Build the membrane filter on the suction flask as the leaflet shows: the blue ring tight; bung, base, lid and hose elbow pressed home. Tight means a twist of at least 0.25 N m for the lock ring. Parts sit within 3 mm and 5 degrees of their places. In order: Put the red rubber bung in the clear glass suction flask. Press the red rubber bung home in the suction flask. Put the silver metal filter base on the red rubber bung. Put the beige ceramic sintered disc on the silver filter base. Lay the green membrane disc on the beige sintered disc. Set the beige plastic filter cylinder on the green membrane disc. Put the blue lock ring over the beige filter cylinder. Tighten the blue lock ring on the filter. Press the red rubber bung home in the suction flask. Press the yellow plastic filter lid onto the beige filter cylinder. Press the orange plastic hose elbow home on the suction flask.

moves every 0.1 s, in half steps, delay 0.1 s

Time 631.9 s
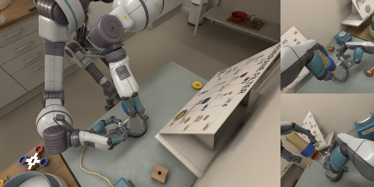C553 R472642322569526568570499429002t525542633i527575635m509554593e354680385 L480620331500600500443500582073t521489653i530396655m506396655e527560452

Rt499500500 L501502498501462498500
L499500497501462498500
L499498497500462500500
L498500499500460500500
L501500498501460498500e462490473
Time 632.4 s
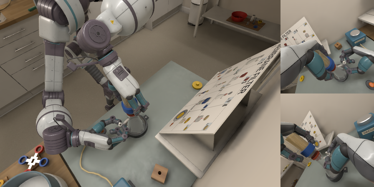C553 R472642322569526568570499429003t524542633i527575635m509554593e354681384 L481620331500600499421500561073t521489653i530396655m506396655e521558447

L501500498501460498500
L499500497501464498500
L500500500501476498500
Rt500501499
hold
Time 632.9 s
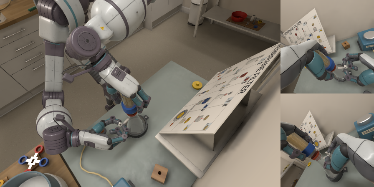C553 R472642322569526568570499429003t524542633i527575635m509554593e354681384 L481620330500600500407500537073t521489653i530396655m506396655e513558441

L500500500
hold
Lt500495500i500504500m500504500
L500498500t500491500i500507500m500507500
Lt500488500i500510500m500510500
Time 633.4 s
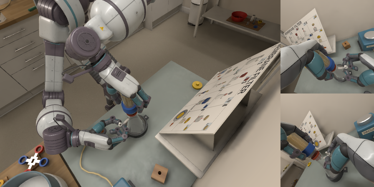C553 R472642322569526568570499429002t524542633i527575635m509554593e354681384 L481620330501600500407501537068t521486653i530399655m506398655e513557441

Lt500496500i500505500m500505500
Rt500501500 Lt500497500i500501500m500505500
Lt500498500i500502500m500501500
Lt501490499i500507499m500503499
Lt501483497i500512498m500505498
Ri500500501 Lt501483497i500512498m500506498
Lt501482497i499513498m500508499
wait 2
Ri500499499 L500500500500506500500i500513498
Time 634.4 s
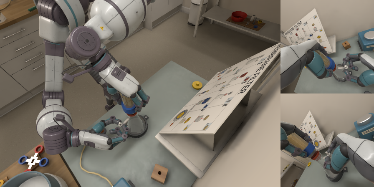C553 R472642322569526568570499429002t524542633i527575636m509554593e354681384 L481620330501600500407501537052t522478653i530406654m506406655e513557441

L500502500502514501500
L499502502501522503500
L499504502499526502500
L497504501500526500500
Ri500499499 L497502501500526500500
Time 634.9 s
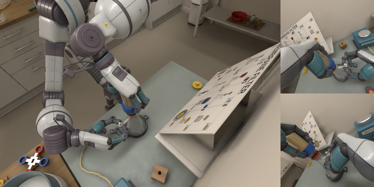C553 R472642322569526568570499429002t524542633i527575636m509554593e354681384 L481620331500600500414500551052t522478653i530406654m506406655e516558443

Rt501500500 L497502501499524502500
L499504502499524502500
L499504502499526502500
L500502500502526501500
Rt500501500 L497502501502526501500
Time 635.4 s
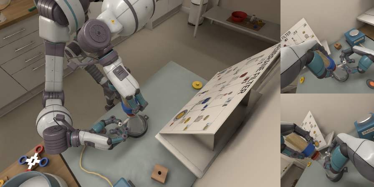C553 R472642322569526568570499429003t525541633i527575635m509554593e354681384 L480620331501600500427501568052t522478653i530406654m506406655e522559447

L498502499499524502500
L499502502499524502500
L499504502499526502500t500482497
L499502502500526500500
Rt499501499i500500499 L499502502502526501500
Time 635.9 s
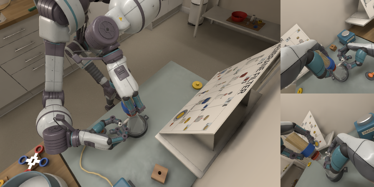C553 R472642322569526568570499429003t525542633i527575635m509554593e354681384 L480620331501600500443501582052t522478653i530406654m506406655e526561451

Ri500500499 L497502501501526503500
Ri499500500 L500504500501524503500
Ri500500501 L502502501499524502500
L499502502500526500500
L499502502500526500500
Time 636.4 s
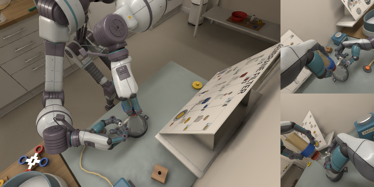C553 R472642322569526568570499429003t524542633i527575635m509554593e354681384 L480620331500600500462500593052t521478653i530406654m506406655e531564455

L499502502502524501500
L500504500501524503500
L500502500499526502500
Rt500501500 L499502502499526502500
L499502502502526501500
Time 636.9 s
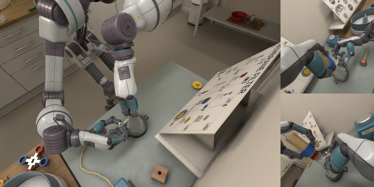C553 R472642322569526568570499429003t524542633i527575636m509554593e354681384 L480620331500600499486501599052t521478653i530406654m506406655e535569458

L499502502502524501500
L500504500500524500500
Rt501501499i500499499 L500502500500524500500
L502502501502526501500
L500502500502526501500
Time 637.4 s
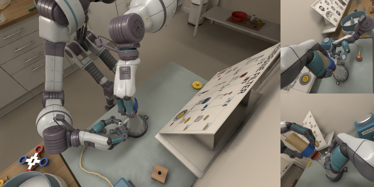C553 R472642322569526568570499429003t524542633i527575635m509554593e354681384 L480620332501600500505500600052t521478653i530406654m506406655e536572459

L499502502501526503500
Ri500499500 L499502502500524500500
L502504501500524500500
L500502500502524501500
L499502502502526501500
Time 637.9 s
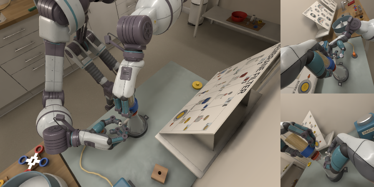C553 R472642322569526568570499429003t525542633i527575635m509554593e354681384 L480620332500600500528500596052t521478653i530406654m506406655e537578459

Rt500502500 L499502502502526501500
L499504502500526500500
L500502500502524501500
L500502500502524501500
Rt499501500 L500502500502524501500
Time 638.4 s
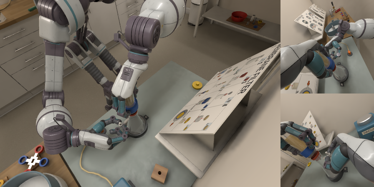C553 R472642322569526568570499429002t524542633i527575635m509554593e354681384 L480620332500600500547500588052t521478653i530406654m506406655e536582458

L502502501500526500500
L502504501500526500500
Rt500501499 L502502501500526500500
L500502500503524499500
L500502500503524499500
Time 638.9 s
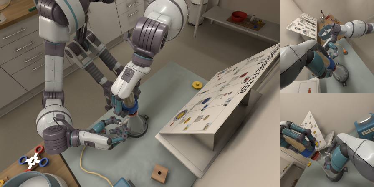C553 R472642322569526568570499429002t524542633i527575636m509554593e354681384 L481620332500600500567500575052t521478653i530406654m506406655e533587455

L500502500500524500500
L502502501500526500500
L501502503502526501500
L500502500503526499500
L500504500501524498500
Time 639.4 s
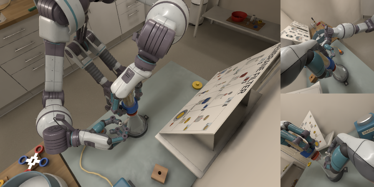C553 R472642322569526568570499429002t524542633i527575636m509554593e354681384 L481620332500600500581500558052t521478653i530406654m506406655e529590451

Ri500499499 L500502500501524498500
L502502501500524500500
L502502501502526501500
L500502500502526501500
L500502500501524498500
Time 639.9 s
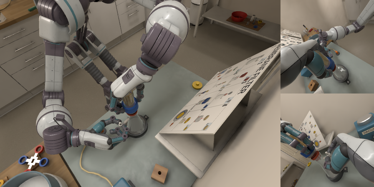C553 R472642322569526568570499429002t524542633i527575635m509554593e354681384 L481620332499600500591501541052t520478653i530406654m506406655e525590447

L500502500501524498500
Rt501501500 L500502500501524498500
L501502498501526498500
L500502500501526498500
Ri500499500 L500502500502520501500t503481497m501507498
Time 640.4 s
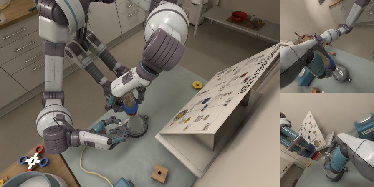C553 R472642322569526568570499429003t524542633i527575635m509554593e354681384 L481620332500600499598500521052t521478653i530406654m506406655e519589442

hold
L502502501501502498500
hold
Rt500502499 L500502500
Lt501486498i499509499m500505499
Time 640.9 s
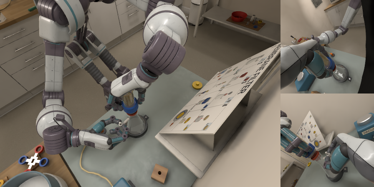C553 R472642322569526568570499429003t525542633i527575635m509554593e354681384 L481620332500600500599500514052t521478653i530406654m506406654e516588439

Lt500495500i500503500m500502500
Lt500501500i500499500m500499500
Rt499501499
Li500499500m500499500
Lt501500500i500499500m500499500
Lt500502500i500497500m500497500
Lt500507500i500493500m500493500
Lt500508500i500492500m500492500
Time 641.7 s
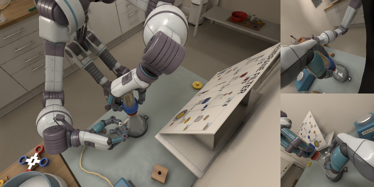C553 R472642322569526568570499429003t524542633i527575635m509554593e354681384 L481621332500600500599500514059t521482653i530402654m506402655e516588439

Li500495500
Rt500502499 Lt500502500m500498500
hold
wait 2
Rt501501500 L500500500500486500500e521490516
L500500500500470500500e542482532
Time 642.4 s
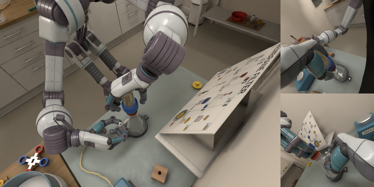C553 R472642322569526568570499429002t524542633i527575635m509554593e354681384 L481621332500600500599500514072t521488653i530396654m506396655e516588439

Ri500499499 L501498503500460500500e552474542
L499500502499460502500e548472542
L497498501499460502500e545462543
L497502501499460502500e542460541
L499500502499460502500
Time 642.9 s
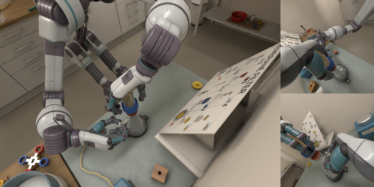C553 R472642322569526568570499429002t525542633i527575635m509554593e354681384 L481621332501600501589499546072t521488653i530396654m506396655e528579450

L500498500499460502500e531472535
L498500499499460502500
Rt499501500 L498500499497460501500
L497502501497460501500
L500500500499460502500
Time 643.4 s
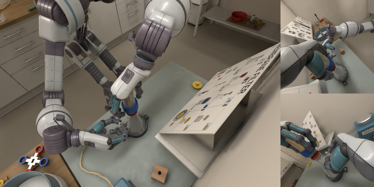C553 R472642322569526568570499429002t524542633i527575635m509554593e354680385 L481621332500600501570499571072t521488653i530396654m506396655e533574455

L498500499499462502500
Rt500501499i500499500 L499498497500462500500
L498498499498462499500
L498498499498460499500
L498500499498460499500e499470506
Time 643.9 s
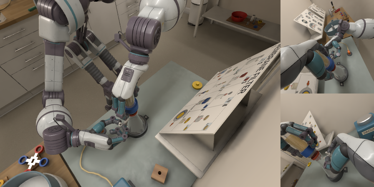C553 R472642322569526568570499429002t524542633i527575635m509554593e354680385 L481621332500600500542500591072t521488653i530396654m506396655e535565460

L499500497500460500500e499492502
L499500497500462500500e501510498
Rt500501500 L499498497500462500500e498510495
L499496497498460499500
L500502500501460498500
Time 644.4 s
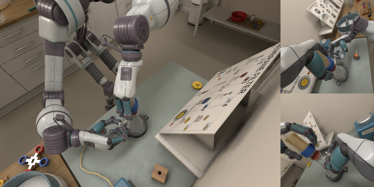C553 R472642322569526568570499429002t524542633i527575635m509554593e354680384 L480620331500600500509500600072t521488653i530396654m506396655e535562460

L498500499501460498500e486488488
L498500499501462498500
L498502499498462499500
L498498499498460499500e483496482
L498500499501460498500e483516477
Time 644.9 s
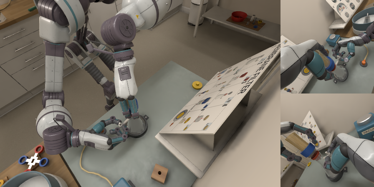C553 R472642322569526568570499429002t524542633i527575635m509554593e354681384 L480620331500600500475500597072t521488653i530396654m506396655e532559457

Rt501500500 L498500499501460498500
Ri500499500 L501500498501462498500
L498500499501462498500
L500502500501460498500
L501502498501460498500
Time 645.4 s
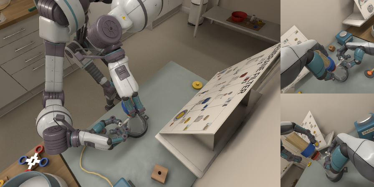C553 R472642322569526568570499429002t525542633i527575636m509554593e354681384 L480620331500600500441500581072t521488653i530396654m506396655e526560451

L501500498501462498500
L501500498501462498500
L501500498501460498500e463490471
Rt499500499i500499499 L501500498500460500500
L499500497500460500500
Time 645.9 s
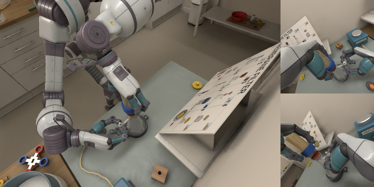C553 R472642322569526568570499429002t525542633i527575636m509554593e354681384 L481620331500600500419500559072t521488653i530396654m506396655e520559446

L500502500503464499500
Rt500501500 L500500500503476499500
hold
L500500500
hold
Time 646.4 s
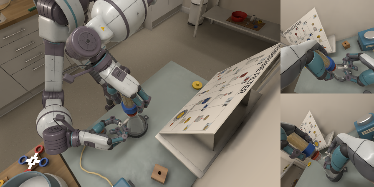C553 R472642322569526568570499429003t524541633i527575635m509554593e354680385 L481620330500600500407500537072t521488653i530396654m506396655e514559441

hold
Lt500496500i500504500m500504500
Lt500492500i500507500m500507500
Lt500489500i500510500m500510500
Lt500491500i500505500m500505500
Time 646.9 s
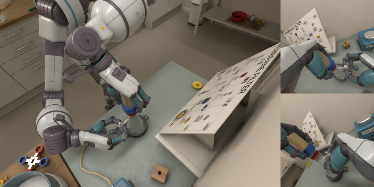C553 R472642322569526568570499429002t524542633i527575635m509554593e354680385 L481620330500600500407500537061t521483653i530402655m506401655e513559441

Lt500497500i500501500m500505500
Li500503500m500501500
Ri499500500 Lt501492499i500508499m500504499
Ri499500500 Lt501484497i500512498m500506498
Ri499500500 Lt501483497i499512498
Ri500499500 Lt501481497i499513498m500508498
hold
hold
Li500513498
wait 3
Rt501501500 L500500500500506500500
L499502502500514500500
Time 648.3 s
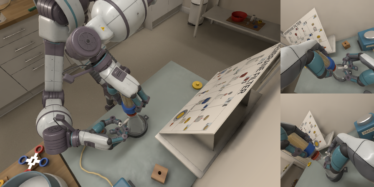C553 R472642322569526568570499429002t524542633i527575636m509554593e354680385 L481620330500600500407500537052t521478653i530406654m505406654e513559441

L499502502500522500500
Rt500501500 L499504502500524500500
L499504502500526500500
Ri500500499 L497502501500526500500
L500502500500526500500
